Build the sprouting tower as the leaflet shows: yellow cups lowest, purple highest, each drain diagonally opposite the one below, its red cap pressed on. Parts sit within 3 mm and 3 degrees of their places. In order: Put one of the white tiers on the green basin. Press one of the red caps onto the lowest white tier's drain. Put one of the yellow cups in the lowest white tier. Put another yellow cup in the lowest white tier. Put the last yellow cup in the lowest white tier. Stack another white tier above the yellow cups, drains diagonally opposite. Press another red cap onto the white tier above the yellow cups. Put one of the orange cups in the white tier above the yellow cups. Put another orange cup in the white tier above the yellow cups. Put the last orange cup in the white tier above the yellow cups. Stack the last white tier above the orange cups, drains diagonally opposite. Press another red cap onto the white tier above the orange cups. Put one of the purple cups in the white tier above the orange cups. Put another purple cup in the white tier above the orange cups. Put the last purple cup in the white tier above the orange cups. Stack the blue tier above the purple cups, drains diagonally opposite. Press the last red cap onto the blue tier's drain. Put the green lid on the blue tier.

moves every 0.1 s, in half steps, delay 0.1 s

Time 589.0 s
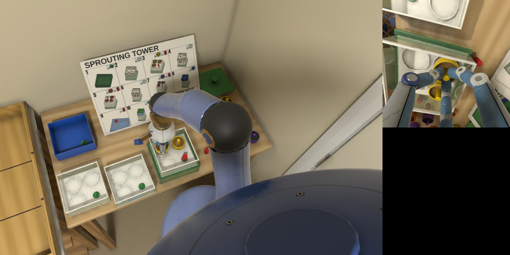C560 R495738367500600500487500599007t500488646i510506646m490506646e528619318

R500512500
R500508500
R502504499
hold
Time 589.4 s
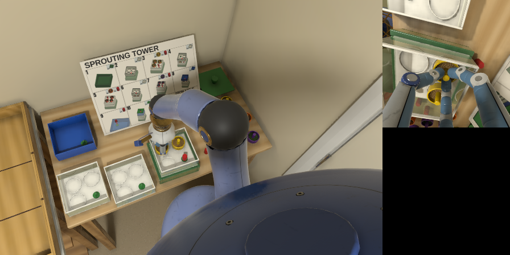C560 R495740367500600500487500599007t500488646i510506646m490506646e527619319

Rt500507497i492496496m509494495
Rt500506497i493496496m508494496
R500502500t500505498i495497497m506496497
Rt500502499i498499499m502499499
Rt500499500i501500500m499500500
Rt500498500i501501500m499501500
Rt500498500i502501500m498501500
Rt500498500i502501500
Rt500496500i503502500m497502500
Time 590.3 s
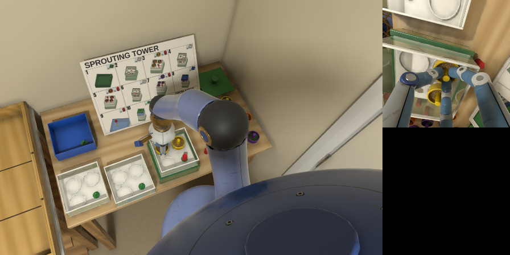C560 R495741367500600500487500599012t500485647i512507647m488507647e527619319

Rt500497500i503502500m497502500
hold
Rt500499500m498501500
R500496500
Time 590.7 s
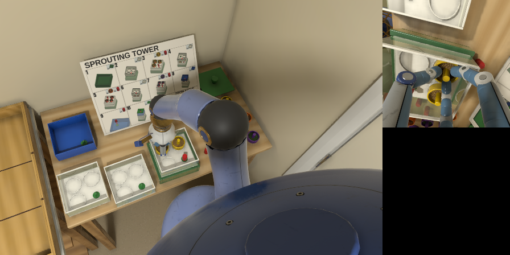C560 R495741367500600500487500599019t500482647i515508646m485509647e527619319

R501484502
R505468504
R518456519500494500500
R534450534499486498500
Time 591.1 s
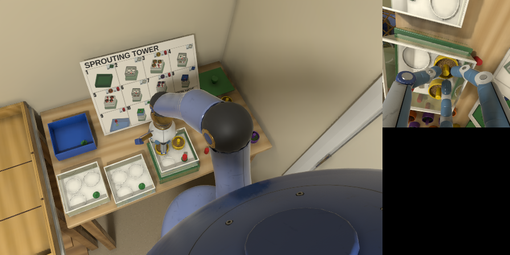C560 R496736367500600500487499599020t500482647i515509647m485509647e529619317

R555466557499480498500
R570484570500476500500
R577498577500472500500
R580502578500472500500
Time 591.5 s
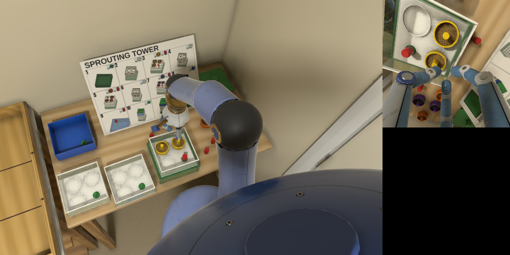C560 R508730379500600500472500596020t500482647i515509647m485509647e533618318

R584510580502470499500
R588518585502468499500
R589522591502468499500
R591524593502468499500
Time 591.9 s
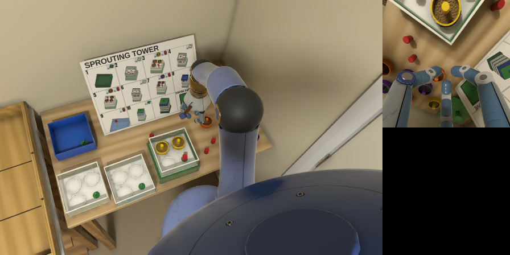C560 R529733399500600500449500586020t500482647i515509647m485509647e537623333

R592522591502466499500
R591522590502466499500
R591524590502468499500
R588528585503470500500
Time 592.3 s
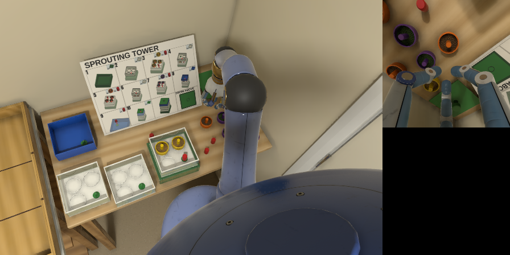C560 R546737415500600499431500573020t500482647i515509647m485509647e542630345

R573530571503474500500
R553530550502480499500
R530524532502488499500
R516518518502494499500
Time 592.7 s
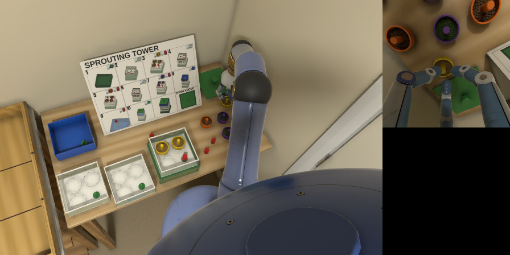C560 R560744429500600499420500560020t500482647i515509647m485509647e551643358

R506510508
hold
R498500501503500500500
hold
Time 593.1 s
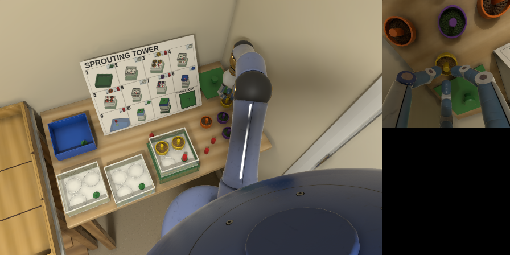C560 R561745430500600500419500559020t500482647i515509647m485509647e552644359

R500500500
R500502500t500497500i502502500m498501500
R500510500
R498518501t500498500i502501500m498501500
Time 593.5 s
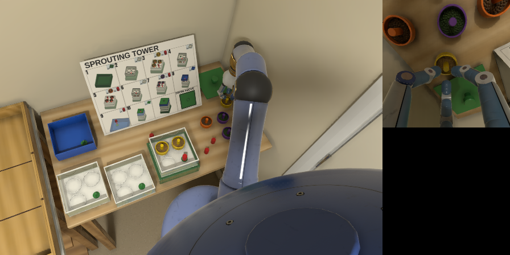C560 R561746430500600500419500559023t500480647i516510647m484510647e552644359

R498526501
R498528501
R500522500
R500514500
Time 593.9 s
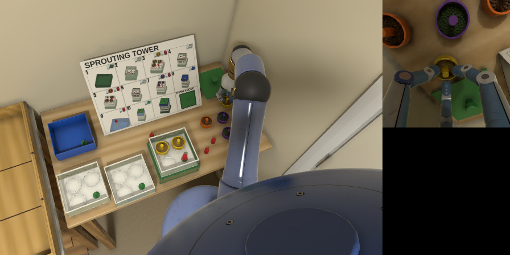C560 R561751431500600500419500559025t500479647i517510647m483510647e552646361

hold
hold
hold
Rt500505500i496498500m505497500
hold
